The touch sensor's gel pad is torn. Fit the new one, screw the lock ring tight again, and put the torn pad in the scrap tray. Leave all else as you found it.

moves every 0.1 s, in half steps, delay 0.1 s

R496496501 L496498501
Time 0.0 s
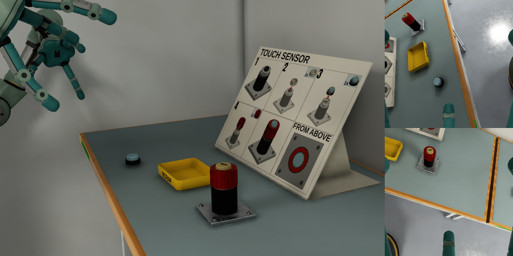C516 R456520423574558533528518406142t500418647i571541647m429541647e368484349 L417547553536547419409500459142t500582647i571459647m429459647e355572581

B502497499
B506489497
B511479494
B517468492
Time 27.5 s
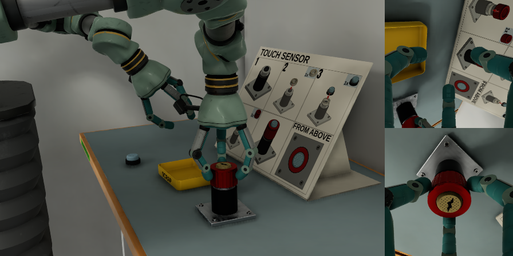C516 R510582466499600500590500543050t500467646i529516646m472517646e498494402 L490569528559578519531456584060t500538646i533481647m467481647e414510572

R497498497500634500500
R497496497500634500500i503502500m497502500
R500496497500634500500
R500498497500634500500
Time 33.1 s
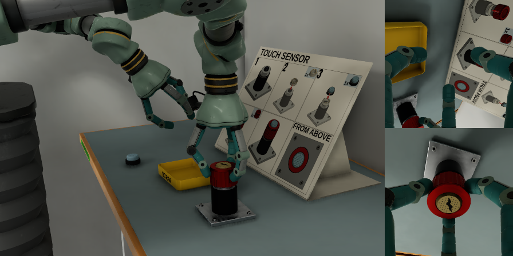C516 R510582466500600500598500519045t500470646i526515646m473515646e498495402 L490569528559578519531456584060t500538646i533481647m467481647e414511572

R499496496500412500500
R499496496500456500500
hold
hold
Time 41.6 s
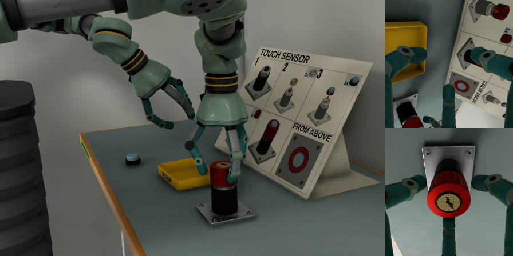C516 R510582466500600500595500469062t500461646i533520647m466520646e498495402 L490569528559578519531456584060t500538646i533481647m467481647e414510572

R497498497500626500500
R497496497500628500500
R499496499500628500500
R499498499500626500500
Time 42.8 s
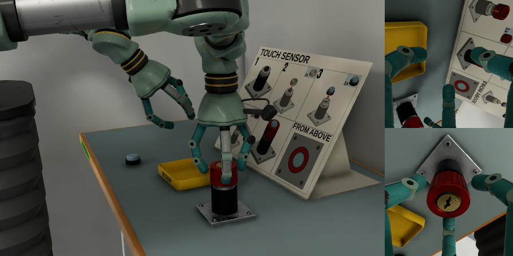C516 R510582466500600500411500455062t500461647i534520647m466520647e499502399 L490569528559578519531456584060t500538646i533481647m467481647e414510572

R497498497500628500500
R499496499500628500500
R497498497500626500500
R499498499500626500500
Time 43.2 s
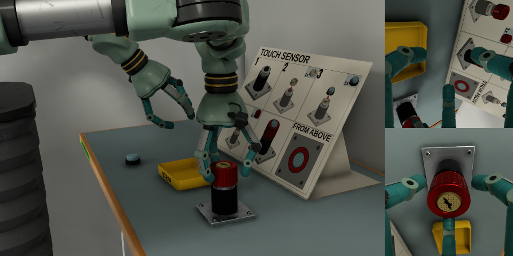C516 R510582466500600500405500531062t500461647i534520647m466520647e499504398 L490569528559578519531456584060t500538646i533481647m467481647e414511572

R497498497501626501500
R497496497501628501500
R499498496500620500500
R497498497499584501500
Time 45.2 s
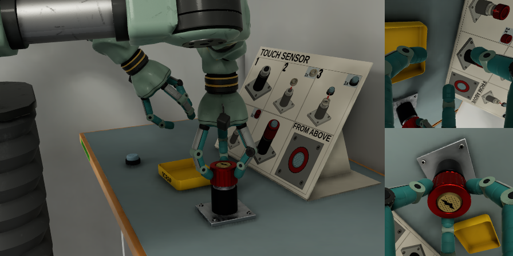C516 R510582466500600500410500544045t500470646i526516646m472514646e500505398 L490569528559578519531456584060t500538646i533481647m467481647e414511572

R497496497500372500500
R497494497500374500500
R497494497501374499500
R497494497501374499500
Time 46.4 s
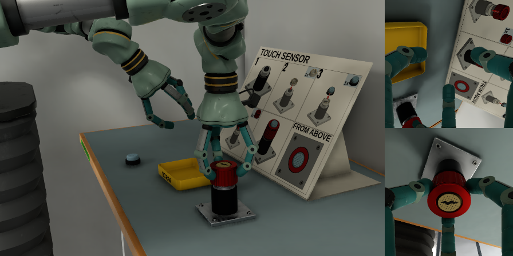C516 R510582466500600500532500405045t500470646i527516646m473514646e499497401 L490569528559578519531456584060t500538646i533481647m467481647e414511572

R499490496500372500500
R499490496500374500500
R499490496501374499500
R499490496501374499500
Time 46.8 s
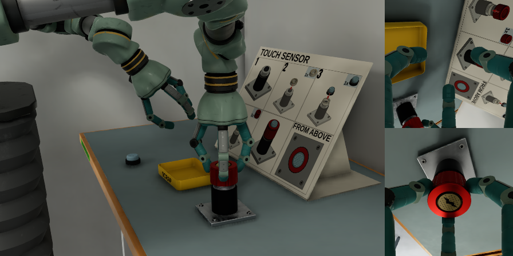C516 R510582466500600500590500456045t500470646i527516646m473514646e498495402 L490569528559578519531456584060t500538646i533481647m467481647e414511572

R500490497500374500500
R500490497500372500500
R500490497500372500500
R499490499500380500500
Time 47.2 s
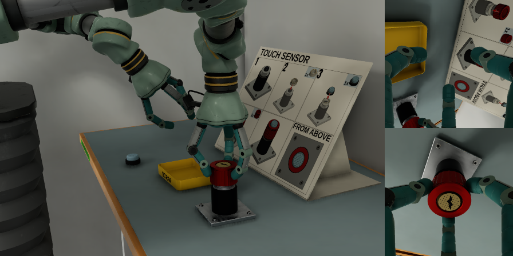C516 R510582466500600500595500532045t500470646i527516646m474515646e498494402 L490569528559578519531456584060t500538646i533481647m467481647e414511572

R499490499500416500500
hold
hold
hold
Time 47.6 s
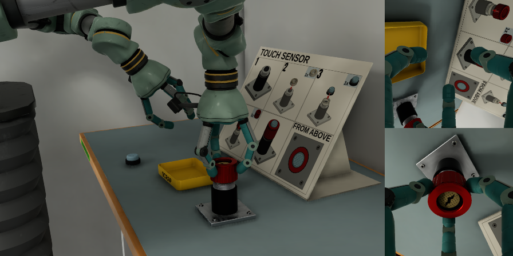C516 R510580466500600500570500571045t500470646i527516646m474515646e498492403 L490569528559578519531456584060t500538646i533481647m467481647e414511572

hold
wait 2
R496498496
hold
hold
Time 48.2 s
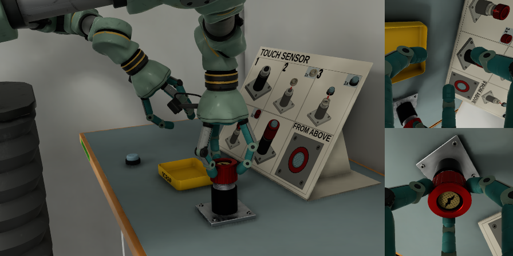C516 R510581466500600500570500571045t500470646i527516646m474515646e498492403 L490569528559578519531456584060t500538646i533481647m467481647e414511572

R497498497
Rt500521492i471485485m529486485
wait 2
R499482496 Lt500498500i497502500m503502500
R499466496 L499498496t500494499i493504498m507505498
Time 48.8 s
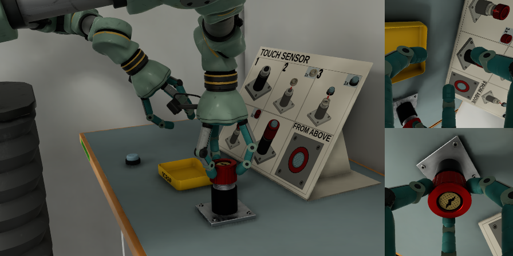C516 R510581466500600500570500571045t500470646i527516646m474515646e498492403 L490569528559578519531456584060t500538646i533481647m467481647e414511572

R500446497 L503496483498500504500t500498500i497502500m503502500
R500436494501500499500 L508494468497500508500t500501500i502499500m498499500
R506432478502504493500 L517492443495500515500i504498501
R514438454502508487500 L525492422494500522500
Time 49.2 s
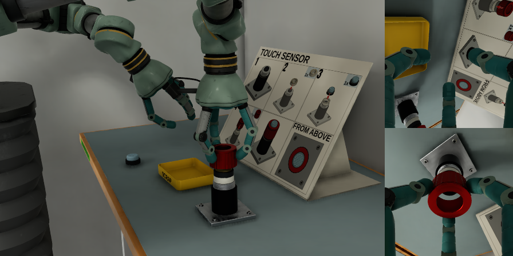C516 R510572466500600500570499571045t500470646i527516646m474515646e497488401 L491569525557580518533458585054t500536646i530483646m470483646e416510571

R525456422504514477500 L536490398492500529500
R533478395507518469500t500520492m528486486 L540490385490500534500e609480414
R538492380510522464500 L542490378489500535500e605480407
R539496375511524462500 L541488377488500536500
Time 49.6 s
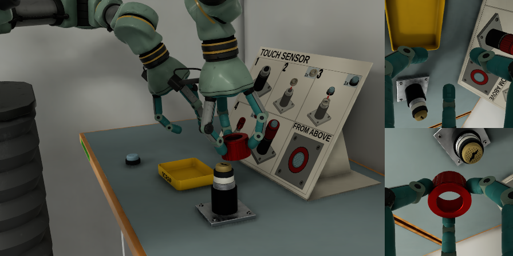C516 R515565452515599502575487565045t500470646i527516646m474515646e495479389 L497568507541590514539469587058t500537646i532482646m468482646e432507560

R538498377513524461500 L541490377488500536500
R536500378514522462500e479528372 L542492378488500536500
R536498381514522462500e473542366 L542494381486500535500
R536498381515520464500 L539496384488500534500
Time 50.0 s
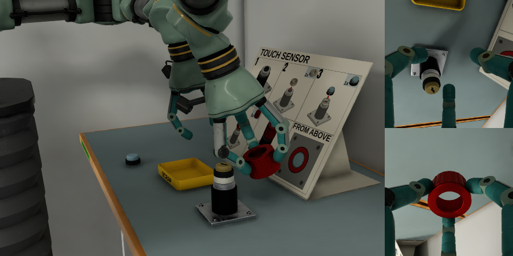C516 R523565430539592506578464552045t500470646i527516646m474515646e493478367 L504567485519598507544485588058t500537646i532482646m468482646e449505540

R533496392514518465500 L533514401489500529500
R528496408514516471500e464552397 L525536422491502522500
R521498431511512476500e470552421 L513556455494500514500
R514496454508508485500 L506562480
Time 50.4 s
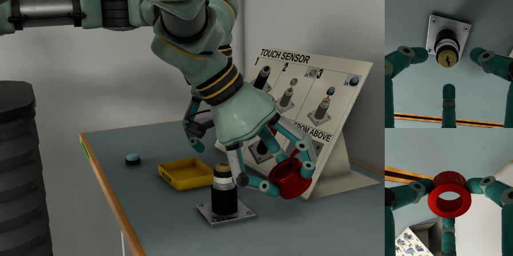C516 R530565411557582509574444539045t500470646i527516646m474515646e486486345 L509571467501600501546499589058t500537646i532482646m468482646e459507520

R506496478503504492500 L500556497
L497544503
L497524503
hold
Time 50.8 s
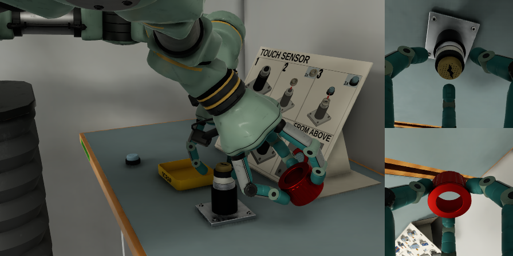C516 R532565406561578509572440536045t500470646i527516646m474515646e482491337 L510581466500600500546500589058t500537646i532482646m468482646e460514516

R499496499500500497500
hold
hold
hold
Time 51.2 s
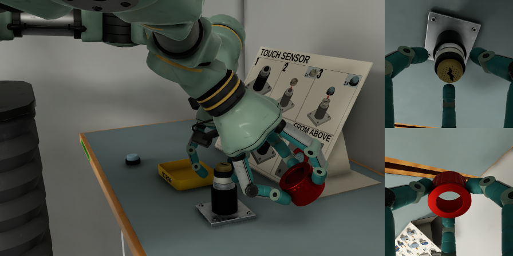C516 R532565406562578509571439535045t500470646i527516646m474515646e482491337 L510582466500600500546500589058t500537646i532482646m468482646e460515516

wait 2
R496496504 L496496504
R496496504 L496496507
R497496506
hold
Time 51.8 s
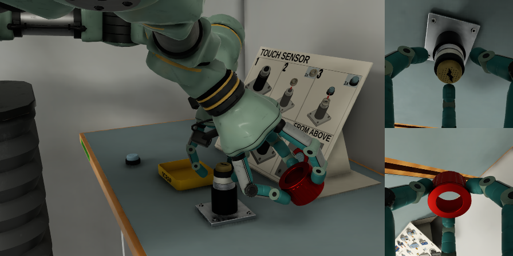C516 R532565406562578509571439536045t500470646i527516646m474515646e482491337 L510582466500600500546500589058t500537646i532482646m468482646e460515516

hold
hold
Lt500496500i496502500m504502500
Lt500489500i490506500m510505500
Lt500489500i490506500m510505500
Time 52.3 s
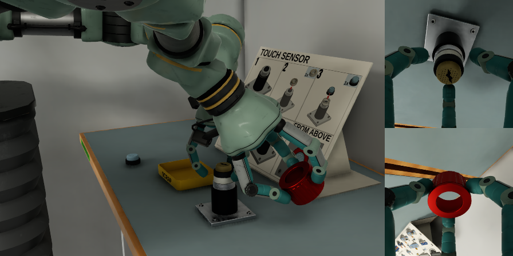C516 R532565407562578509571439536045t500470646i527516646m474515646e483491338 L510582467500600500546500589054t500535646i530483647m469482646e460515516

Lt500489500i490506500m510506500
Lt500498499i496502498m503502499
Lt500494498i492505497m508505497
Lt500490496i487508494m513508494
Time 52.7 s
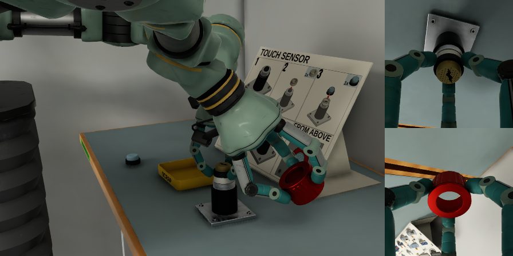C516 R532565407562578509571439536045t500470646i527516646m474515646e483491338 L510582467500600500546500589035t500526646i522488646m477487646e460515516

Rm529487486 Lt500489496i486508494m514508494
L496494501
L496482501
L496466501
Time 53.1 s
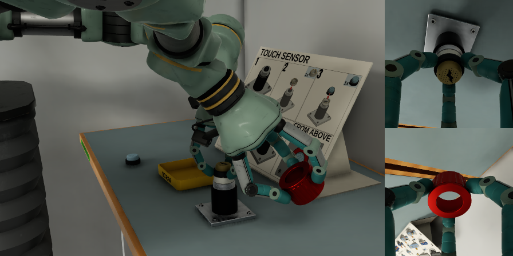C516 R532565407562578509571439536045t500470646i527516646m474515646e483491338 L510582466500600500546500589032t500524646i521488646m479488646e460515516

R496496501 L494450505500504497500
L491442514502508493500
L483448535501518483500
L476460556502528473500
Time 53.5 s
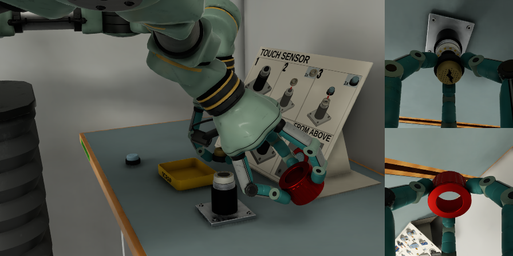C516 R532565407562578509571439535045t500470646i527516646m474515646e483491338 L509573468503600500549498587032t500524646i521488646m479488646e459510518

L468478574504536466500
L465488580508540462500
L462496582512544464500
L462498585515544467500
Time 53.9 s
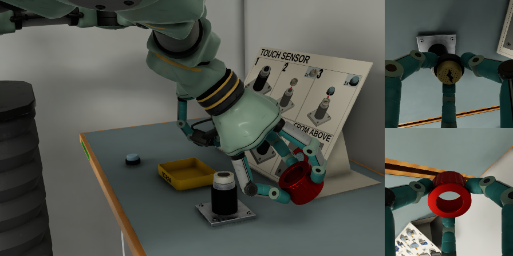C516 R532565407562578509571439536045t500470646i527516646m474515646e483491338 L505570481524597501565484574032t500524646i521488646m479488646e452507536

L460498589519546471500
L459498594525546477500
L459498596530548483500
L460504598533546488500
